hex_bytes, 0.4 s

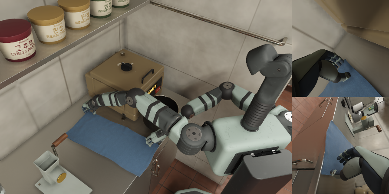R 93 1049 698, -16 96 21, -90 -6 -43, 32, tips 13 17 104, 18 62 105, 3 62 105, -10 62 102. L -284 1057 918, -2 100 2, 80 3 -60, 32, tips 13 -17 105, 18 -62 105, 4 -62 106, -11 -63 102. Camera 1086, 3 71 71, 100 -5 0

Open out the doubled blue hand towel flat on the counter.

8277FA87080080080099C8008008008008008008008008008008008007FB7F886A8008008009AB800800800800800800800800800800800800
